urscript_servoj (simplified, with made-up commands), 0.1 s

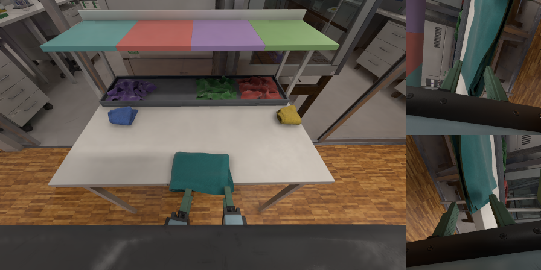R joints 43 30 -96 125 -57 -97 -2, 323 -83 807, 95 0 -30, 30 1 95, 55. L joints 41 30 -96 125 -66 -87 -2, 316 47 832, 97 -18 -17, -17 0 -98, 40. Torso joints 434. Base. Head 0 52. Camera 175 0 1338, 62 0 -78, 0 -100 0
right: servoj([0.7448, 0.5160, -1.6762, 2.1815, -0.9863, -1.6989, -0.0315])
right: rq_move(127)
left: servoj([0.7093, 0.5218, -1.6788, 2.1815, -1.1530, -1.5101, -0.0405])
left: rq_move(162)
set_torso([0.434])
set_base([0.000, 0.000, 0.0000])
set_head([-0.0012, 0.8992])

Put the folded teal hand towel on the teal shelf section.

right: servoj([0.7516, 0.5080, -1.6665, 2.1801, -0.9745, -1.6952, -0.0405])
set_head([-0.0005, 0.8976])
